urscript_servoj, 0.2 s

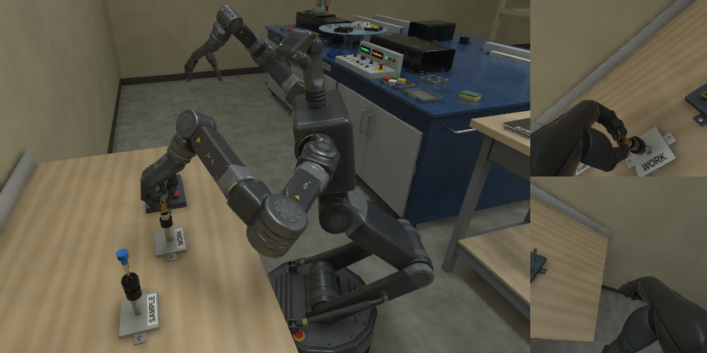R joints 133 51 -74 105 -88 104 -126, 451 -222 1153, 0 0 -100, 100 0 0, 96, tips 15 -12 123, 21 106 124, 4 106 125, -13 107 122, -28 104 102. L joints 113 74 -75 121 74 -97 63, 455 352 1001, 0 0 -100, -94 -35 0, 10, tips 15 -34 124, 23 -59 125, 6 -59 125, -10 -42 56, -22 -42 51. Torso joints 180. Camera 147 1084 1525, 6 -85 -52, -100 -6 -1
servoj([2.3244, 0.8851, -1.2870, 1.8369, -1.5424, 1.8119, -2.1920]) # right
rq_move(0) # right
set_thumb([0.015, -0.012, 0.123]) # right
set_index([0.021, 0.106, 0.124]) # right
set_middle([0.004, 0.106, 0.125]) # right
set_ring([-0.013, 0.107, 0.122]) # right
set_little([-0.028, 0.104, 0.102]) # right
servoj([1.9735, 1.2994, -1.3111, 2.1173, 1.2850, -1.6864, 1.0959]) # left
rq_move(227) # left
set_thumb([0.015, -0.034, 0.124]) # left
set_index([0.023, -0.059, 0.125]) # left
set_middle([0.006, -0.059, 0.125]) # left
set_ring([-0.010, -0.042, 0.056]) # left
set_little([-0.022, -0.042, 0.051]) # left
set_torso([0.180])

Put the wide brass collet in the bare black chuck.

servoj([1.9726, 1.2973, -1.3120, 2.1191, 1.2833, -1.6876, 1.1006]) # left
rq_move(255) # left
set_thumb([0.016, -0.042, 0.121]) # left
set_index([0.022, -0.054, 0.123]) # left
set_middle([0.006, -0.054, 0.123]) # left
set_ring([-0.010, -0.042, 0.057]) # left
set_little([-0.021, -0.041, 0.052]) # left
